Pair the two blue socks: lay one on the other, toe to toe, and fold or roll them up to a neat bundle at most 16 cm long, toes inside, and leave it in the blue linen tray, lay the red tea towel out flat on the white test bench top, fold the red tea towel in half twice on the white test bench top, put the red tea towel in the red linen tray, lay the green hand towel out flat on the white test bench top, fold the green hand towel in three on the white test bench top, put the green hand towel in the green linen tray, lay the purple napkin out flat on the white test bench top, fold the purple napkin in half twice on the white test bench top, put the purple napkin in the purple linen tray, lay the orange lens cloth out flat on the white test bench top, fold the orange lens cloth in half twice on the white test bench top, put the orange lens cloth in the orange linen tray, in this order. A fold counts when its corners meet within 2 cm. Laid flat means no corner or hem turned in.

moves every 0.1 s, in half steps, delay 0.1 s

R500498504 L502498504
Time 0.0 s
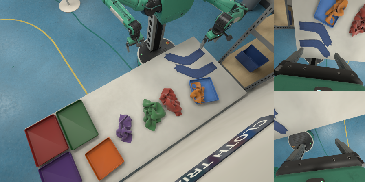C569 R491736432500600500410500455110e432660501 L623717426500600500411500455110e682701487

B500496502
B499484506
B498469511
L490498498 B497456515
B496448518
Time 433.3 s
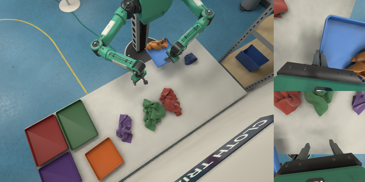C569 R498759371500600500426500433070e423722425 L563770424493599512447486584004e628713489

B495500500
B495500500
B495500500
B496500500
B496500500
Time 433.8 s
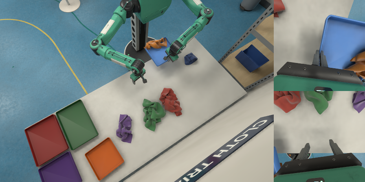C569 R496759373500600500426500433070e422722427 L562770427493599512447486584004e627713491

B496500500
B496500500
B496500500
B497500500
B497500500
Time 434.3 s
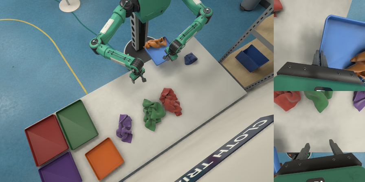C569 R495759375500600500426500433070e421722429 L560770428493599512447486584004e625713493

hold
B498500500
B498500500
hold
B499500500
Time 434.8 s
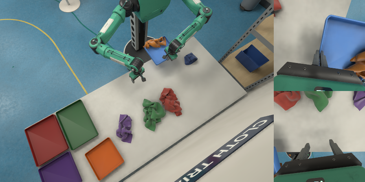C569 R495759376500600500426500433070e420722430 L560770429493599512447486584004e625713494

hold
hold
B493500500
B481500499
B472500500
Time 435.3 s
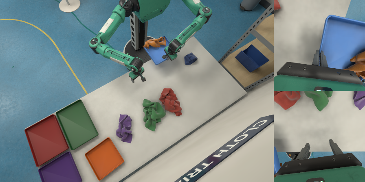C569 R493759378500600500426500433070e418722433 L559771431493599512447486584004e623713497

B474500500
hold
hold
hold
hold
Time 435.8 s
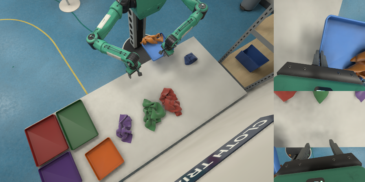C569 R490759384500600500426500433070e415722438 L555771437493599512447486584004e619713502

hold
hold
hold
hold
hold
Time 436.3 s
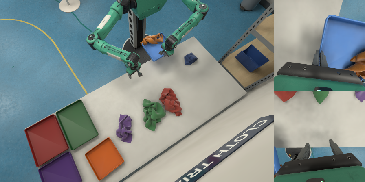C569 R489758385500600499426500433070e415722439 L554770438493599511447487584004e619713502

hold
hold
hold
hold
hold
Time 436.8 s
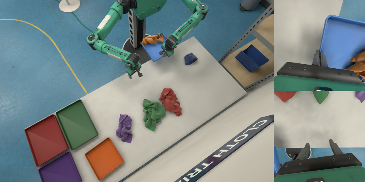C569 R489759385500600500426500433070e415722439 L554770438493599512447486584004e619713502

hold
hold
hold
hold
hold
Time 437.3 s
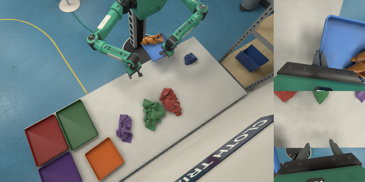C569 R489759385500600500426500433070e415722439 L554770438493599512447486584004e619713502

hold
hold
hold
hold
hold
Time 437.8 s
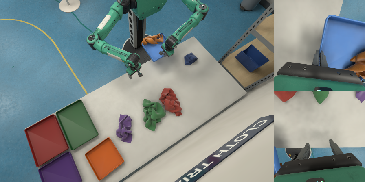C569 R489759385500600500426500433070e415722439 L554770438493599512447486584004e619713502

R500498512500494496504 L500500502
R500500524498488492503 L500504504500500500500
R500502536498482488500 L500506504498500498500
R500502542498476486500 L500508504496500498500
R500504546498474484500 L500512504496500500500
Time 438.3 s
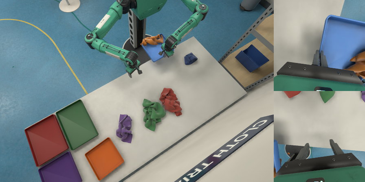C569 R489759390507600499433504426073e411722441 L554772438495599510447489584004e619714502

R502504548498474484504 L500514506498500500500
R502504550498472482500 L502512504498500498500
R502502548498472482503 L500512504498500498500
R500504548498474484500 L500512504498500500500
R500504548498474484500 L500510504496500500500
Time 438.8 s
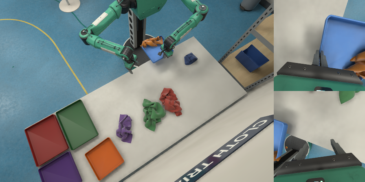C569 R489761402522598500455510411079e400721450 L554776438497600506447494585004e620715503

R500504548498474482500 L500510504496500498500
R500504548498474482504 L500512504498500498500
R498504546498474484500 L498512504498500498500
R500504546498472484500 L500512504498500498500
R500502546498472484500 L500510504496500498500
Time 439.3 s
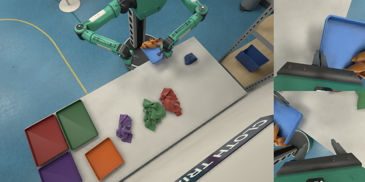C569 R489763414536593505480513403083e391717459 L554780438500600501447499585004e621717503

R500502548498474484504 L500510504
R500502546498474482500 L500512504498500500500
R500504546498474482500 L500512504496500498500
R500508546498474484500 L500512504
R502512546498474484504 L500512504498502500500e496504498
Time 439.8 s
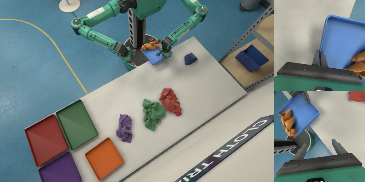C569 R489765427548586515509512401087e383712468 L554785438503600496447505584004e621718503

R502516542500474482500 L500514504e496502498
R504522538500476480503 L500512504e496506498
R506532534504482476500 L500512504
R508536532506486474504 L500512504
R508540528506488472500 L500512502
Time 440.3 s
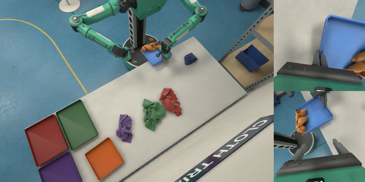C569 R490772436561575527530510405098e381709472 L554789438503600495447505585004e621720503

R508546526506488472503 L502512502
R508548526506488472500 L500510502
R508550526506488472504 L500510504
R510550528506486472500 L500512504
R510550526506486472503 L502512504
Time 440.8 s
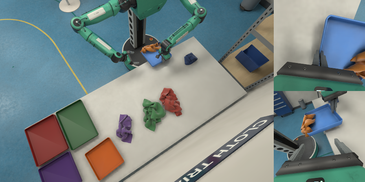C569 R492784442573557538542506409105e382712470 L554793438503600495447505585004e620722503

R510550526508488472500 L500512504
R508550526506488474500 L500512504
R506540522504490478500 L500510504
R506526516504492484500 L500504502
R504512510502496492500 L500500504
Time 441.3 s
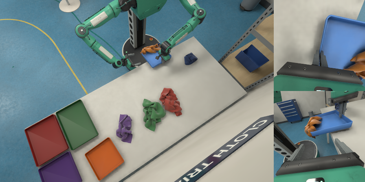C569 R494797448580536549552500415108e387721463 L554797438503600495447505585004e620724503

hold
R500498502
hold
L500496502
hold
hold
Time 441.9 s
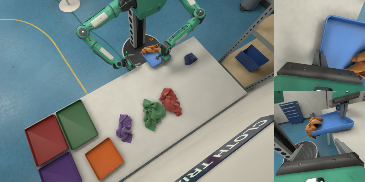C569 R495798448580534550553500415108e388724462 L554798438503600495447505585004e620725503

L500498504
L500502504
L500504504
L500502504
L500502504
L500502502
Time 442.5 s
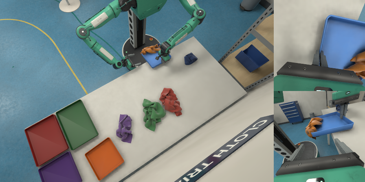C569 R495798448580534550553500415108e388723462 L554799438503600495447505585004e620726503

L500502502
hold
hold
L502498500
L504498496
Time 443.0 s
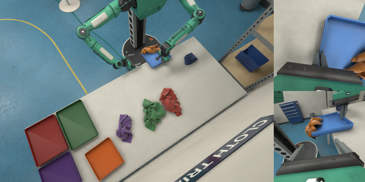C569 R495798448580534550553500415108e388724462 L554799438502600496447504585004e620726503

L508498492498498498500
L510498490
L510498488
L510498488
L510498488498500498500
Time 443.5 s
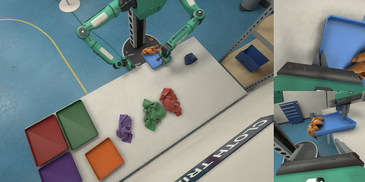C569 R495798448580534550553500415108e388724462 L556799435502600496447504585004e619726503

L510498488
L510498488
L510498488498500498500
L510498488
L510498488
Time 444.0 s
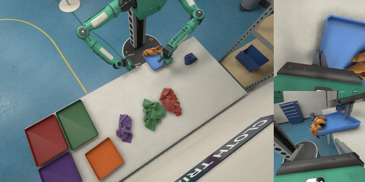C569 R495798448580534550553500415108e388724462 L558799432502600496447505585004e618726503

L508500490e492492494
Re504500496 L506500492e492492494
Le494498498
hold
hold
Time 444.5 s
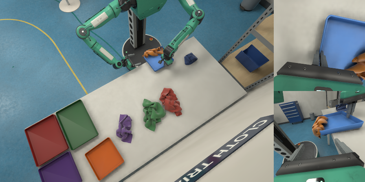C569 R495798448580534550553500415108e389723462 L560799429502600496447505585004e617725502

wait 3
L502498500
L504498496
L508498492496500496500
L510498488
L512500486
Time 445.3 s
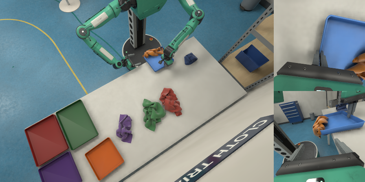C569 R495798448580534550553500415108e389723462 L560799428502600495447505585004e617725502

L512500488
L510500488
L510500486
L510500486
L510498488
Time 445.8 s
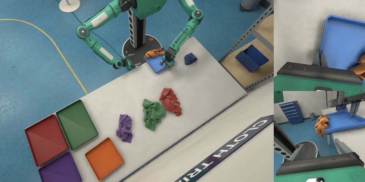C569 R495798448580534550553500415108e389723462 L563799425502600496447505585004e615726501

L510498490
L508498494
hold
L502498500
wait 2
L502500500
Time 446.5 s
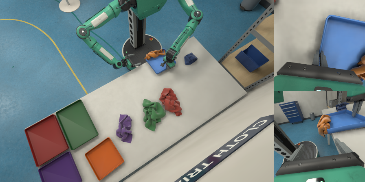C569 R495798448580534550553500415108e389723462 L564799422502600496447505585004e615726501

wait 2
L504498498
L506498494
L508498492
L508500490
L510498490496500496500
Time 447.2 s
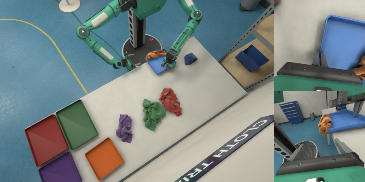C569 R495798448580534550553500415108e389723462 L565799421502600496447505585004e614726501

L510498488
L510498488
L508500488
L508500490494500496500
L508498492
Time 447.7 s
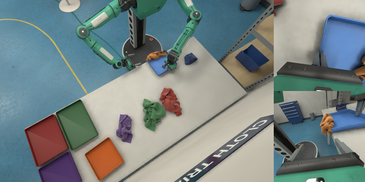C569 R495798448580534550553500415108e389723462 L567799418502600496448505585004e612727500

hold
hold
hold
hold
hold
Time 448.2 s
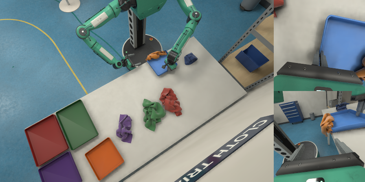C569 R495798448580534550553500415108e389723462 L567799417502600495448505585004e611727500

hold
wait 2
L510500496
L510500494
L512500492
L512498490
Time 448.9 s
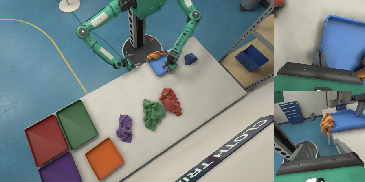C569 R495798448580534550553500415108e389723462 L567799417502600496449505586004e611727499

L514498490492496494500
L516498490
L516498490
hold
hold
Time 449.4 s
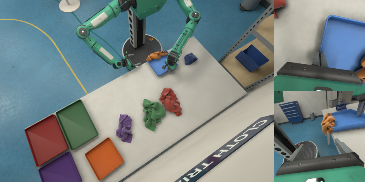C569 R495798448580534550553500415108e389723462 L568799416502600495448506586004e611727499

L504500500
hold
hold
hold
hold
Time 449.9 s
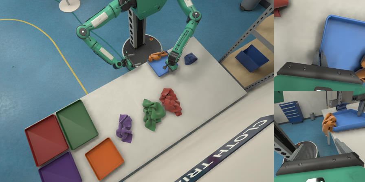C569 R495798448580534550553500415108e389723462 L568799415503600494447506585004e611727499

hold
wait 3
L502500500
L504500498
L506498496
L506498494
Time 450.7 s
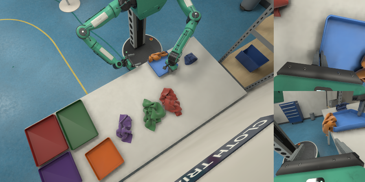C569 R495798448580534550553500415108e389723462 L569799415503600494447506585004e611727499

hold
L504500498
hold
hold
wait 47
L504500496
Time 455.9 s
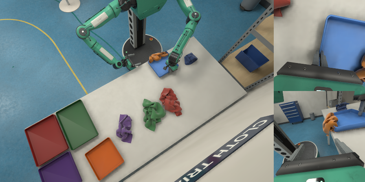C569 R495798448580534550553500415108e389723462 L570799414503600494447507585004e610727499

L508500492
L510500488
L512498484
L514498482
L516500482
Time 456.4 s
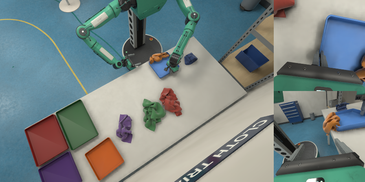C569 R495798448580534550553500415108e389723462 L571799411503600494447506585004e608727498

L516500484
L516498484
L516498482
L516498482
L514498482
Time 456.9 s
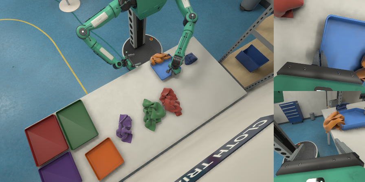C569 R495798448580534550553500415108e389723462 L576799406503600495447506585004e603728497

L514498482
L516498482
L514498484
L512500488
L510500492
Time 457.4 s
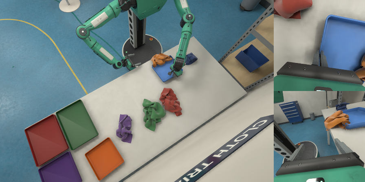C569 R495798448580534550553500415108e389723462 L579799402503600495447506585004e597728495

L506498494
hold
hold
hold
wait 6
R500490502498504506500
